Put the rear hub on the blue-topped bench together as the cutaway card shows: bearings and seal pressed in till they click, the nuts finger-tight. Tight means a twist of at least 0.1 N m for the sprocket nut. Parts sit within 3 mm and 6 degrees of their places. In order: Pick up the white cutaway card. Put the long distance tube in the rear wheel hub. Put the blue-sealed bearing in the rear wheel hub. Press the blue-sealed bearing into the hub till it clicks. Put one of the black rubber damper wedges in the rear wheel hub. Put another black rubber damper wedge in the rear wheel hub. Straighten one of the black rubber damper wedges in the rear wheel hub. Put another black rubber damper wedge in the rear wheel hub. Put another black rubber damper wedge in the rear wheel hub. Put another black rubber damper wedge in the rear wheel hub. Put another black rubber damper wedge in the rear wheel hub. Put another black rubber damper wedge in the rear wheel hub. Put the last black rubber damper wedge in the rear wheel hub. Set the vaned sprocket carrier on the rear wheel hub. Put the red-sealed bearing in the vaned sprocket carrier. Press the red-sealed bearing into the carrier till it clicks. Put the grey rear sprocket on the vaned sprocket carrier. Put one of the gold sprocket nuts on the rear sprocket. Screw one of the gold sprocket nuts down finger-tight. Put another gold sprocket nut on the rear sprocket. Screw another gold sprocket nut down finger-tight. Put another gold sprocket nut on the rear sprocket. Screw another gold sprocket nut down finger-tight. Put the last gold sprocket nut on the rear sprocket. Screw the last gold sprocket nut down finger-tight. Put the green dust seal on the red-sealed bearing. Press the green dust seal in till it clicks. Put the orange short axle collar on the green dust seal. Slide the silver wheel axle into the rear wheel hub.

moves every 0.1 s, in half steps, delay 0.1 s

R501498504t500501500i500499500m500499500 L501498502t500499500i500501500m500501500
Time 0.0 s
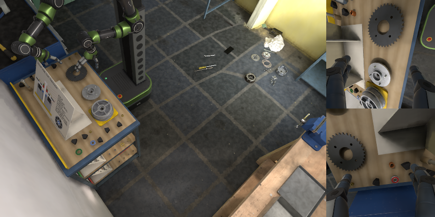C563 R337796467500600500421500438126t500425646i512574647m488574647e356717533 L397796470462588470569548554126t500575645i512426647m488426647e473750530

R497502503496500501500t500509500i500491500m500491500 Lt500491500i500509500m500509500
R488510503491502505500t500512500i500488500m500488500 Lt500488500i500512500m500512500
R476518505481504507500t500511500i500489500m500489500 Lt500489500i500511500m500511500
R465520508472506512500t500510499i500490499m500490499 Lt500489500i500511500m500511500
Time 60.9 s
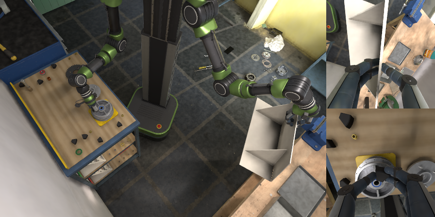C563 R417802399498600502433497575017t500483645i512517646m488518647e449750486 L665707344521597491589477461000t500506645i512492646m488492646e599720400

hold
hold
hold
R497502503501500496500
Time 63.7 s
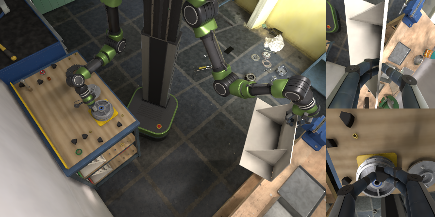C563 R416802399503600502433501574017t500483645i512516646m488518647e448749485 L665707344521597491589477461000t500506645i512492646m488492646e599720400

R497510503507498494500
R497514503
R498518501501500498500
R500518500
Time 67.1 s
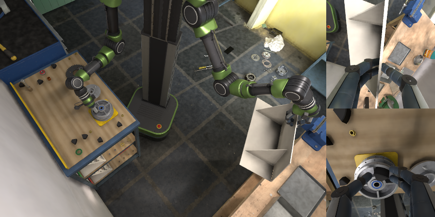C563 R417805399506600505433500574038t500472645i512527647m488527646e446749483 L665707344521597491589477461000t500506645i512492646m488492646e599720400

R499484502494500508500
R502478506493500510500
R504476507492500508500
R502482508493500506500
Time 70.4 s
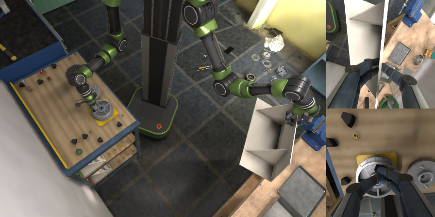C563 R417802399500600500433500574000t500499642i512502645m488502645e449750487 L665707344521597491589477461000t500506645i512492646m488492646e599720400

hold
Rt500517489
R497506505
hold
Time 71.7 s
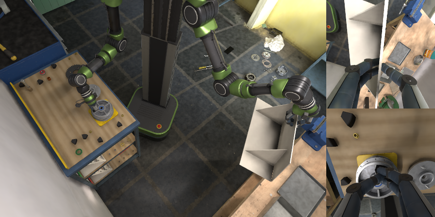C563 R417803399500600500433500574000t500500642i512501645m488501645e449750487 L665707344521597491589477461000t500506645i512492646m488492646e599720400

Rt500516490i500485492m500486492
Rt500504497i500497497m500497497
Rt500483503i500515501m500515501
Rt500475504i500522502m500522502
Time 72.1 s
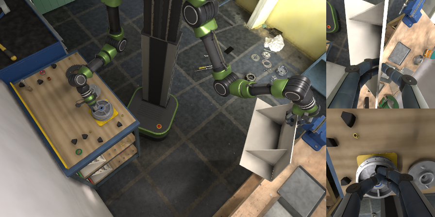C563 R417803399500600500433500574000t500498642i512504644m488504644e449750487 L665707344521597491589477461000t500506645i512492646m488492646e599720400

Rt500470504i500527502m500526502
Rt500475502m500520502
Rt500488500m500517501
Rt500496500m500507500
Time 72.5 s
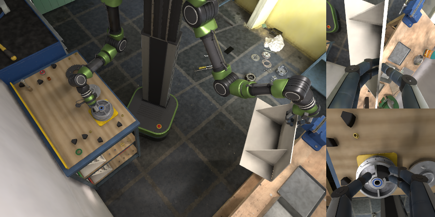C563 R417803399500600500433500574045t500467645i512529647m488529647e449750487 L665707344521597491589477461000t500506645i512492646m488492646e599720400

Rt500501500m500502500
Rm500499500
hold
hold
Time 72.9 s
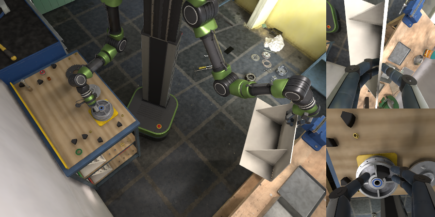C563 R417803399500600500433500574046t500468645i512531647m488531646e449750487 L665707344521597491589477461000t500506645i512492646m488492646e599720400

R496488499500502500500i500501500
R491482490500508500500t500499500
R483486461500520500500
R474500428500532500500
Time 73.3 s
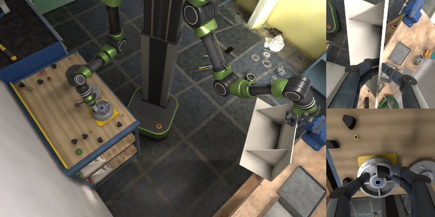C563 R416801398500600500435500576046t500468645i512531647m488531646e449750486 L665707344521597491589477461000t500506645i512492646m488492646e599720400

R465510398500544500500
R458514381500552500500
R456516373498558501500
R457518375498560501500
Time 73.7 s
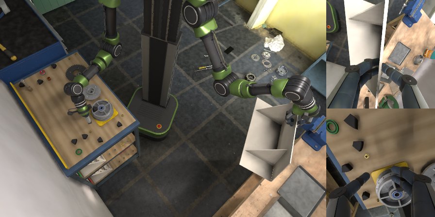C563 R409803377500600501462499592047t500467645i512531647m488531646e441747470 L665707344521597491589477461000t500506645i512492646m488492646e599720400

R463528392498554501500
R472540416498544501500
R482548451498530501500
R490544480496520501500
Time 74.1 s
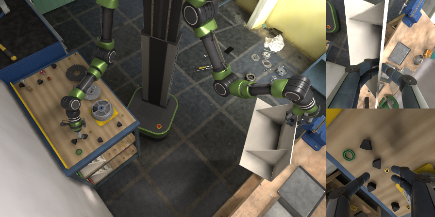C563 R404809361501600501487499599047t500467645i512531647m488531646e436744458 L665707344521597491589477461000t500506645i512492646m488492646e599720400

R495528497
hold
hold
hold
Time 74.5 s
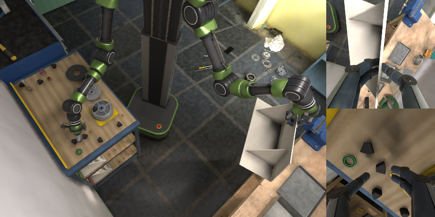C563 R404813359500600500494500600047t500467645i512531647m488531646e436743455 L665707344521597491589477461000t500506645i512492646m488492646e599720400

hold
R499500502
hold
hold
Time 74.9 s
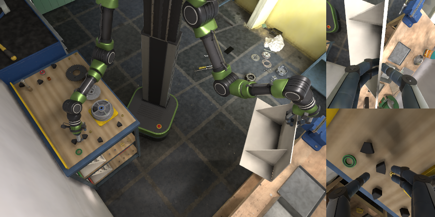C563 R404813359500600500493500600047t500467645i512531647m488531646e436743455 L665707344521597491589477461000t500506645i512492646m488492646e599720400

hold
R499510504500502500500t500505500i500495500m500495500
R501522504
R501530504t500505500i500495500
R501532502500502500500i500498500
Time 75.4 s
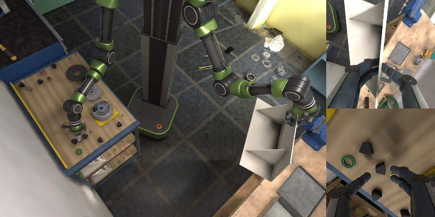C563 R404815359500600500494500600040t500470645i512528647m488528646e436743455 L665707344521597491589477461000t500506645i512492646m488492646e599720400

R499530502t500509498i500493499m500493499
R499526502t500503500i500498500m500498500
R499516502t500509498i500493499m500493499
Rt500497501i500501501m500502501
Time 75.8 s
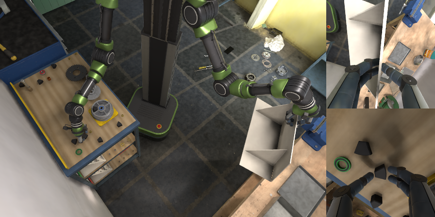C563 R404821359500600500495500600029t500477645i512523646m488523646e435742454 L665707344521597491589477461000t500506645i512492646m488492646e599720400

hold
hold
Rm500501500
Rt500505500i500494500m500495500
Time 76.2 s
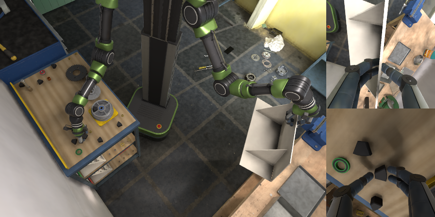C563 R404822359500600500495500600032t500475645i512524647m488524647e435742454 L665707344521597491589477461000t500506645i512492646m488492646e599720400

Rt500505500
Rt500505500m500495500
Rt500505500i500494500m500494500 Lt500478488i500519491m500522488
Rt500499500i500499500m500498500
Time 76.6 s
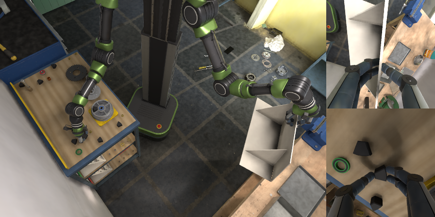C563 R404822359500600500495500600024t500479646i512519647m488520647e435742454 L665707344521597491589477461000t500506645i512492646m488492646e599720400

Rt500505498i500495498m500496498
Rt500510496i500492496m500493497
Rt500515495i500489496m500491497
Rm500491497
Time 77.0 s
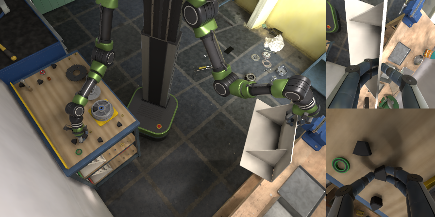C563 R404822359500600500495500600021t500480645i512518647m488519646e435742454 L665707344521597491589477461000t500506645i512492646m488492646e599720400

Rt500513496
Rt500512496
hold
hold
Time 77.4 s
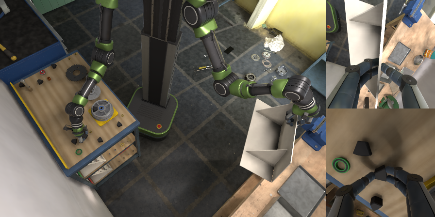C563 R404822359500600500495500600021t500480645i512518647m488519646e435742454 L665707344521597491589477461000t500506645i512492646m488492646e599720400

R499482502
R499462502
R500434508500496500500
R502414516502492501500
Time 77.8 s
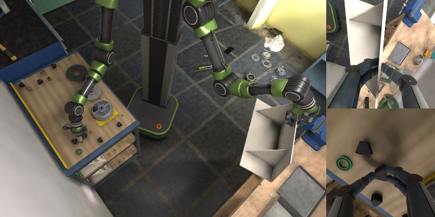C563 R404818359500600500495500600021t500480645i512518647m488519646e435742454 L665707344521597491589477461000t500506645i512492646m488492646e599720400

R511404540502488501500
R521404567502486499500
R531428597502486499500
R539452616502484499500
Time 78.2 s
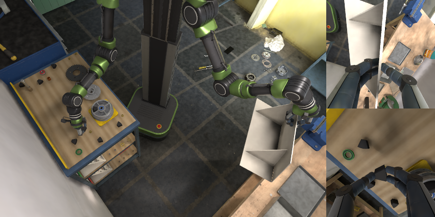C563 R407802367499600501488499599021t500480645i512518647m488519646e438745462 L665707344521597491589477461000t500506645i512492646m488492646e599720400

R545478629502484499500
R546492633502484499500
R546500633504484499500
R545502631504484499500
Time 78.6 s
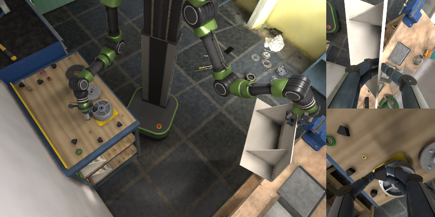C563 R416797391499600501477499597021t500480645i512518647m488519646e449750486 L665707344521597491589477461000t500506645i512492646m488492646e599720400

R540500620502486499500
R536502604502490499500
R525508574502492499500
R515514548
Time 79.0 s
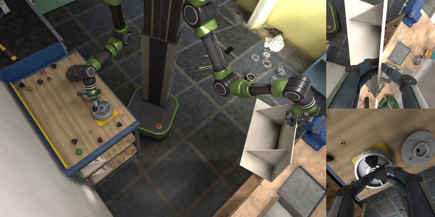C563 R422797409499600502471498596021t500480645i512518647m488519646e456749500 L665707344521597491589477461000t500506645i512492646m488492646e599720400

R505512524
R501508510 Li500520490
hold
hold
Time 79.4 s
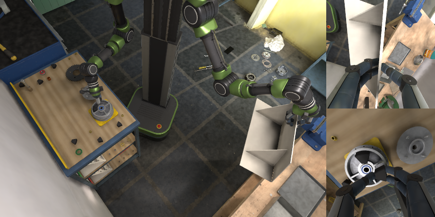C563 R423799413499600503469497595021t500480645i512518647m488519646e458748504 L665707344521597491589477461000t500506645i512492646m488492646e599720400

hold
hold
hold
hold
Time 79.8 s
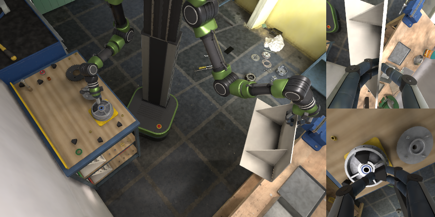C563 R423799413499600503469497595021t500480645i512518647m488519646e458748504 L665707344521597491589477461000t500506645i512492646m488492646e599720400

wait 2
R499510502
R499520502
R499526502498498499500
R499526502
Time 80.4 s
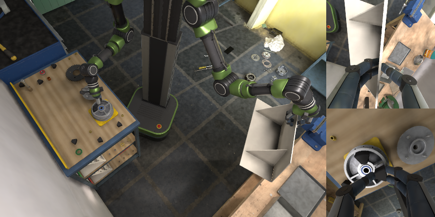C563 R423802412499600503469497595021t500480645i512518647m488519646e458748504 L665707344521597491589477461000t500506645i512492646m488492646e599720400

R499522502
R499518502
R497510503
hold
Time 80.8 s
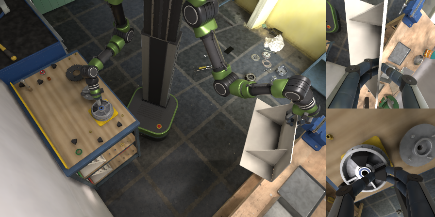C563 R423805412499600502468498595021t500480645i512518647m488519646e459748504 L665707344521597491589477461000t500506645i512492646m488492646e599720400

hold
hold
Rt500506498i500494498m500495498
Rt500499500i500499500m500499500
Rt500498500i500502500m500502500
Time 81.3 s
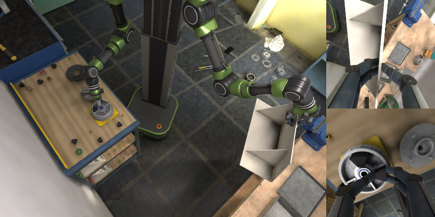C563 R423806412499600502468498595021t500480645i512518647m488519646e459748504 L665707344521597491589477461000t500506645i512492646m488492646e599720400

Rt500498500i500503500m500503500
Rt500497500i500504500m500504500
Rt500495500i500506500m500506500
hold
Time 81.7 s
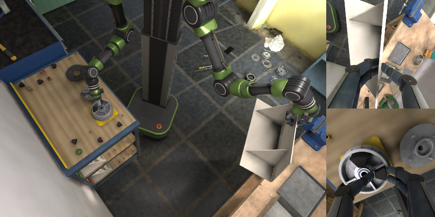C563 R423806412499600502468498595028t500477645i512522647m488522647e459748504 L665707344521597491589477461000t500506645i512492646m488492646e599720400

hold
hold
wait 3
R499484502
R498468501499498502500
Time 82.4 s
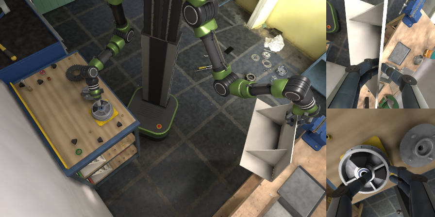C563 R423806412499600502468498595036t500473645i512526647m488526647e459748504 L665707344521597491589477461000t500506645i512492646m488492646e599720400

R498464492496490509500
R496472485494482516500
R494484479491476521500
R493492475488474524500
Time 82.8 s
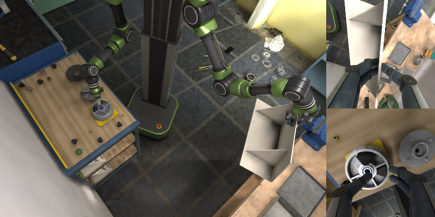C563 R423801411495600500464498593036t500473645i512526647m488526647e458748505 L665707344521597491589477461000t500506645i512492646m488492646e599720400

R493500475487472527500
R493502475487470527500
R493502477489472526500 Li500521489m500521488
R492502479490476524500
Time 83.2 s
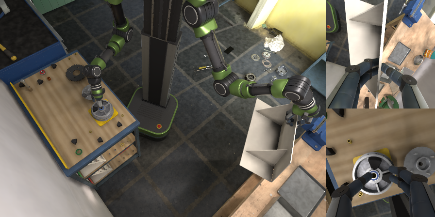C563 R422800406480597491449497586036t500473645i512526647m488526647e457748506 L665707344521597491589477461000t500506645i512492646m488492646e599720400

R494502485490480517500
R495502489493486512500
R498500494496492507500
hold
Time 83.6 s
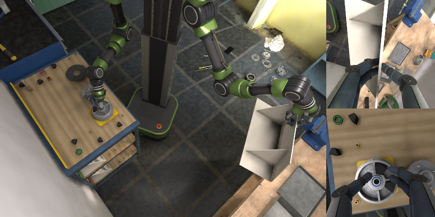C563 R420800402470594482438495579036t500473645i512526647m488526647e457747507 L665707344521597491589477461000t500506645i512492646m488492646e599720400

hold
hold
hold
R494512500499498498500
R489524499
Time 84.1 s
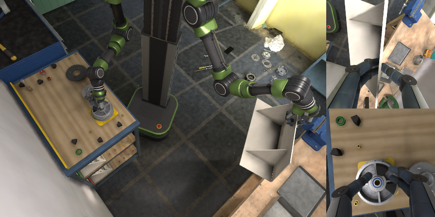C563 R420800401468593481438494578036t500473645i512526647m488526647e457747507 L665707344521597491589477461000t500506645i512492646m488492646e599720400

R486530496499498498500
R489526497
R491516498
hold
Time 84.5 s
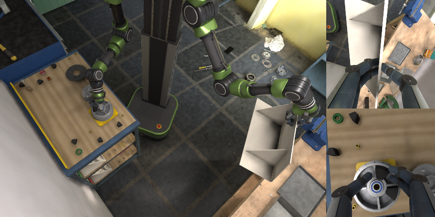C563 R419805400470593481437495577036t500473645i512526647m488526647e457748505 L665707344521597491589477461000t500506645i512492646m488492646e599720400

hold
hold
Rt500504500i500495500m500496500
Ri500494500m500495500
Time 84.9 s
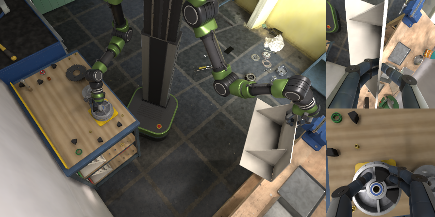C563 R418806400470593481437495577036t500473645i512526647m488526647e457748505 L665707344521597491589477461000t500506645i512492646m488492646e599720400

Rt500504500i500494500m500495500
Rt500504500i500494499m500495500
Rt500504500i500494499m500495500
Rt500504500i500494500m500495500
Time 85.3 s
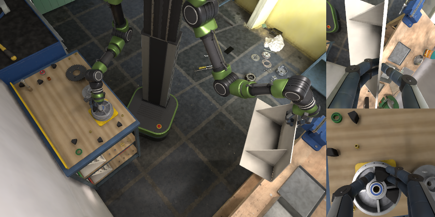C563 R418806400470593481437495577025t500478645i512519647m488521647e457748505 L665707344521597491589477461000t500506645i512492646m488492646e599720400

Rt500504500m500495500
Rt500501500i500499500m500499500
Rt500505498i500496498m500496498
Rt500510496i500492497m500492497
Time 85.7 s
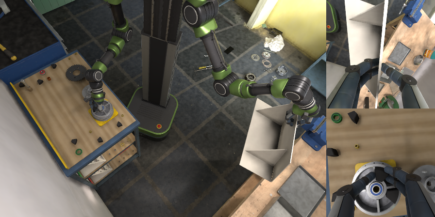C563 R418806400470593481437495577020t500480646i512517647m488518647e457748505 L665707344521597491589477461000t500506645i512492646m488492646e599720400

Rt500511495i500491496m500491496
Rt500508497i500494497m500493497
Ri500494498m500491497
hold
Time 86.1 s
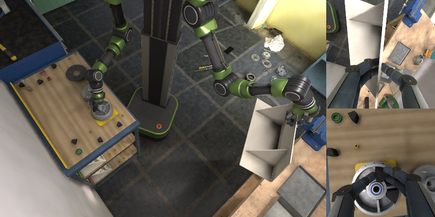C563 R418806400470593481437495577017t500482644i512515646m488518646e457748505 L665707344521597491589477461000t500506645i512492646m488492646e599720400

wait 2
R496496501504498493500
R494494500510498483500
R493490498516498477500
R491492498518500476500
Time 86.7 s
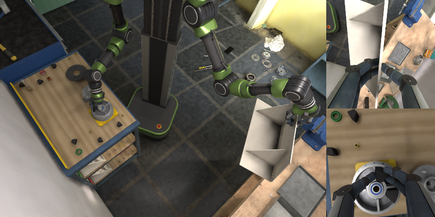C563 R418805400473595483436496577017t500482644i512515646m488518646e456748502 L665707344521597491589477461000t500506645i512492646m488492646e599720400

R491492498518498476500
R491492498518498476500
R491490498518498474500
R492492500516500477500
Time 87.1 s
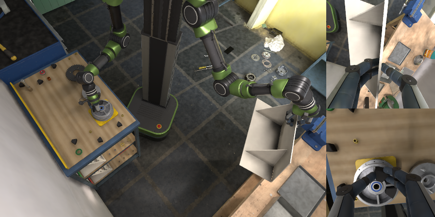C563 R417804400490599495434497575017t500482644i512515646m488518646e451749491 L665707344521597491589477461000t500506645i512492646m488492646e599720400

R494494500512500484500
hold
hold
hold
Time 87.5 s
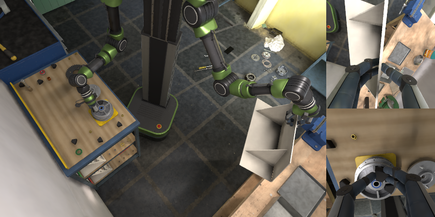C563 R417803399499600501434498575017t500482644i512515646m488518646e449750487 L665707344521597491589477461000t500506645i512492646m488492646e599720400

hold
hold
hold
R499502502
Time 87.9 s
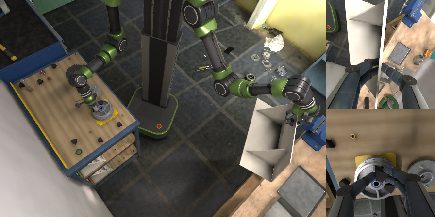C563 R417803399499600501434498575017t500482644i512515646m488518646e449750487 L665707344521597491589477461000t500506645i512492646m488492646e599720400

hold
hold
hold
R499502502498500501500
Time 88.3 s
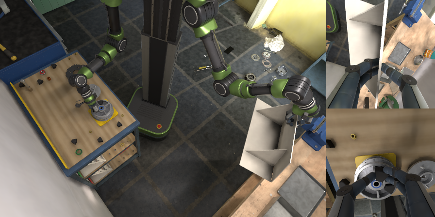C563 R417804399499600501434498575017t500482644i512515646m488518646e449750487 L665707344521597491589477461000t500506645i512492646m488492646e599720400

R499506502499498502500
R499512502
R499512502
R499510502
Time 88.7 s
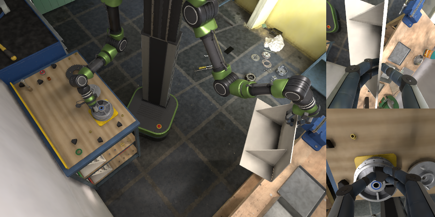C563 R417805399497600501434498575017t500482644i512515646m488518646e449750487 L665707344521597491589477461000t500506645i512492646m488492646e599720400

hold
hold
hold
Rt500505499i500496499m500493498
Rt500502500i500498500m500498500
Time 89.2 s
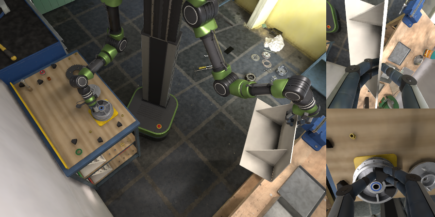C563 R417806399497600501433498575017t500482644i512515646m488518646e449750487 L665707344521597491589477461000t500506645i512492646m488492646e599720400

Rt500499500i500501500m500501500
Rt500498500i500502500m500502500
Rt500497500i500504500m500503500
Rt500496500i500505500m500504500
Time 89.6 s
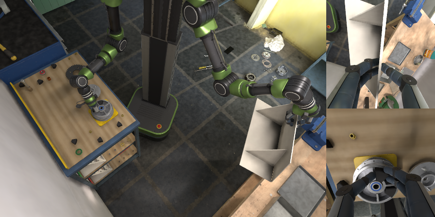C563 R417806399497600501433498575021t500480645i512516646m488520647e449750487 L665707344521597491589477461000t500506645i512492646m488492646e599720400

Rt500493500i500511500m500507500
Ri500509500 Lt500479488i500522488m500520489
hold
hold
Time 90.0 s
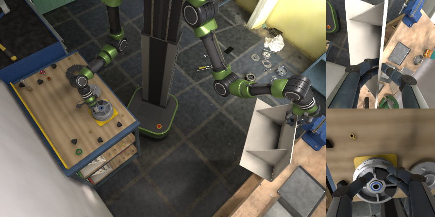C563 R417806399497600501433498575034t500474645i512525646m488525647e449750487 L665707344521597491589477461000t500506645i512492646m488492646e599720400

hold
hold
R497480505500502500500t500499501
R491460511
